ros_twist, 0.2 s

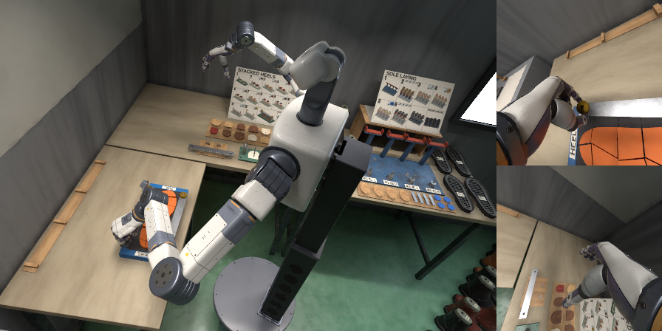R 538 -317 432, 0 0 -100, 100 0 0, 96, tips 15 -12 123, 21 106 124, 4 106 125, -13 107 122, -28 104 102. L 486 349 63, 0 0 -100, -68 -73 0, 14, tips 14 -26 124, 16 -65 126, 7 -44 67, -10 -42 60, -22 -40 54. Camera -39 786 1066, 22 -70 -68, -89 -43 16

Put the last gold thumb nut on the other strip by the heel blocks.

right_twist: {linear: {x: 0.000, y: 0.000, z: 0.000}, angular: {x: 0.00, y: 0.00, z: 0.00}}
right_gripper: {position: 0.096}
right_thumb: {thumb_x: 0.000, thumb_y: 0.000, thumb_z: 0.000}
right_index: {index_x: 0.000, index_y: 0.000, index_z: 0.000}
right_middle: {middle_x: 0.000, middle_y: 0.000, middle_z: 0.000}
right_ring: {ring_x: 0.000, ring_y: 0.000, ring_z: 0.000}
right_little: {little_x: 0.000, little_y: 0.000, little_z: 0.000}
left_twist: {linear: {x: 0.001, y: -0.002, z: -0.004}, angular: {x: 0.00, y: 0.00, z: 0.00}}
left_gripper: {position: 0.000}
left_thumb: {thumb_x: 0.000, thumb_y: 0.000, thumb_z: 0.000}
left_index: {index_x: 0.000, index_y: 0.000, index_z: 0.000}
left_middle: {middle_x: 0.000, middle_y: 0.000, middle_z: 0.000}
left_ring: {ring_x: 0.000, ring_y: 0.000, ring_z: 0.000}
left_little: {little_x: 0.000, little_y: 0.000, little_z: 0.000}
